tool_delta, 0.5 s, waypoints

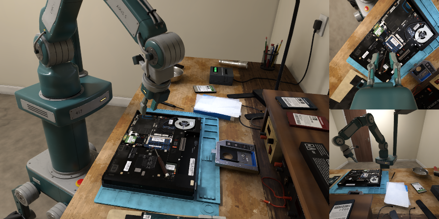R -34 359 636, -19 92 35, 80 -6 60, 24. Camera 540, 1 49 87, 100 -3 0

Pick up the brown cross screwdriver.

R396488533485540537500
